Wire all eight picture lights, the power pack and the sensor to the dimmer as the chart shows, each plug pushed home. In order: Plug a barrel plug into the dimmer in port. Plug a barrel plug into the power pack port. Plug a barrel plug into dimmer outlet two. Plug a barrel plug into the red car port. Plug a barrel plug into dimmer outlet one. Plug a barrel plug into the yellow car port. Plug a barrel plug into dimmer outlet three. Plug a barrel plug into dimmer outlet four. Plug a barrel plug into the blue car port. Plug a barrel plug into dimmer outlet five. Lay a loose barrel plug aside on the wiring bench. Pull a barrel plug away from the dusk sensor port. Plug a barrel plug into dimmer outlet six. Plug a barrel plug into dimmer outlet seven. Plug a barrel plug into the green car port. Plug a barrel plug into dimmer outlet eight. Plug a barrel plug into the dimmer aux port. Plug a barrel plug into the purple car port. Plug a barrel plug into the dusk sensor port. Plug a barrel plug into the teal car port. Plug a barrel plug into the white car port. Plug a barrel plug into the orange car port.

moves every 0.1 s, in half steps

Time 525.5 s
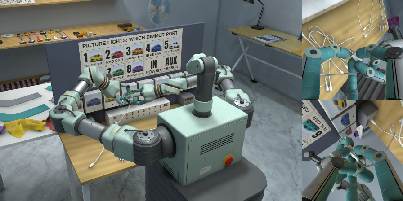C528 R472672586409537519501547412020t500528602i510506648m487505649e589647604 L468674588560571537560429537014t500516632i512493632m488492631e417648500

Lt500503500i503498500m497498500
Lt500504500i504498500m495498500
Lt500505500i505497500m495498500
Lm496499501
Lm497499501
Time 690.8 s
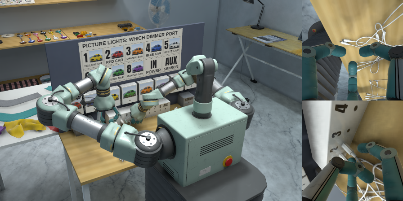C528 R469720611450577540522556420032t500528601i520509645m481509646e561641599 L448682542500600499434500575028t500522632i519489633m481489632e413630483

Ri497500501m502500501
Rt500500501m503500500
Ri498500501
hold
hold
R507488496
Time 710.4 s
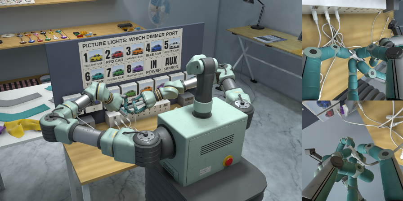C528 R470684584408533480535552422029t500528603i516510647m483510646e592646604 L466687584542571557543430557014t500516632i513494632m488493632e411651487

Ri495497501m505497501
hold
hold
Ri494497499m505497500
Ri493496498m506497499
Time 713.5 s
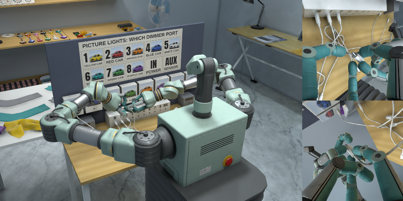C528 R470684585408533480535552422020t500528603i509504648m485505649e592646604 L463687586542571556542430557028t500522632i519489633m481489632e411651487

L468486507
L467480501
L471474493
L476472488
L479470483
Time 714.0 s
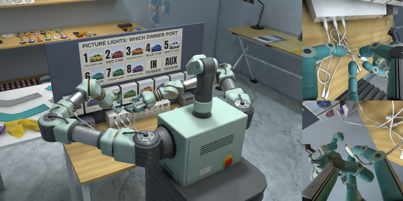C528 R470684585408533480535552422020t500528603i509504648m485505649e592646604 L456683585542571556542430557028t500522632i519489633m481489632e411649485

L482468481
L486472480
L492478482
L497486487
hold
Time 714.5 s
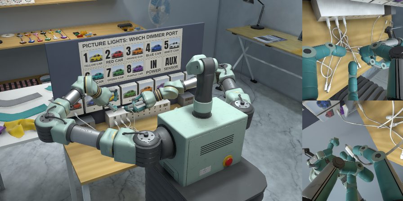C528 R470684585408533480535552422020t500528603i509504647m485505649e592646604 L453678582542571557542430557028t500522632i519489633m481489632e409647481

L502496499
hold
hold
R499498498504504499500 L502498490498492501500
R496496499509508496500 L502498482493484504500
R493498504514514491500 L502498474488474507500
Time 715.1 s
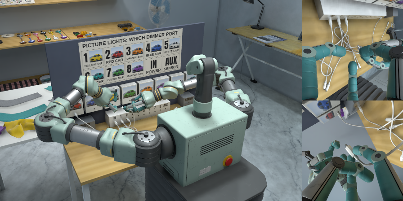C528 R469685585408535484533554423020t500528603i509504647m485505649e592649604 L453678580538573557540432561028t500522632i519489633m481489632e409646480

R492496508519520490500 L503498468483470510500
R489498512519522488500 L502498464483466510500
R489498514517524488500 L500498463481464510500
R486498515518522486500 L500498465482464508500
R485500513516522485500 L500498465480464506500
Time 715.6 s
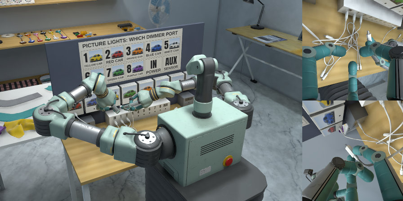C528 R466685589411545505527562426020t500528603i509504647m485505649e588654604 L453678572517583554525444579028t500522632i519489633m481489632e410638479

R484498515516524485500e451474499 L500500465480464506500
R484500515514524483500 L500500465480464506500
R486498515514524483500 L500500465479466503500
R486502515513522480500 L500500465479466503500
R487502513512522482500 L500500465479466501500
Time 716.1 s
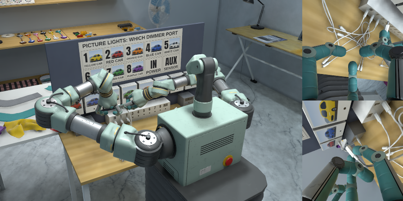C528 R463686593420555526522566428020t500528603i508504647m485505649e577647603 L452679564501591542503458591028t500522632i519489633m481489632e411631481

R487502511513522480500 L500500465479464501500
R487504511511524480500 L500500465480464499500
R487504511511524480500 L498500465478464497500
R487506511509524479500e434460474 L496500464478466497500e512478509
R484506515507524479500 L496500466479466495500
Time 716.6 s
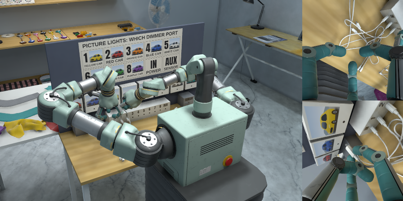C528 R460688597436563543520569430020t500528603i508504647m485505649e563639599 L450680556493596526476473593028t500522632i519489633m481489632e414626483

R481510518507524479500 L497500467481466495500
R480512526505522481500 L497498467481464494500
R478522534504516484500 L498500465481464494500
R476526542502510490500 L496502464481464492500
R478528540 L496502464482466490500
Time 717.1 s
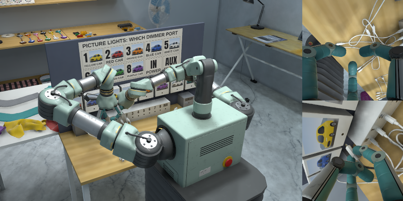C528 R454693604450569553519568430020t500528603i508504647m485505649e550636593 L449681548494599510450488586028t500522632i519489633m481489632e415624483

R484522533 L496502464482466490500
R492514519500502500500 L497500469486470491500
L498500475489476493500
L500498484493486494500
hold
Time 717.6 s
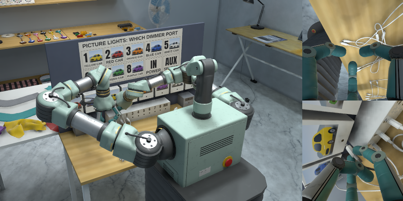C528 R452696608451569554519568429020t500528603i508504647m485505649e548639593 L448682542499600500434499576028t500522632i519489633m481489632e414625481

hold
hold
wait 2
R504496499
L504496501
R504496501
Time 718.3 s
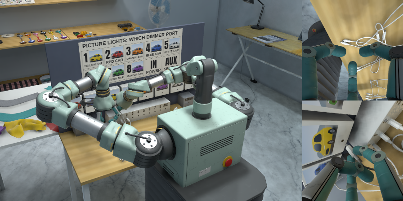C528 R453696608451569554519568429020t500528603i508504647m485505649e548639593 L448682542500600500434500575028t500522632i519489633m481489632e413625481

R504496501
hold
hold
hold
R502496500505502503500
R499498504509504504500
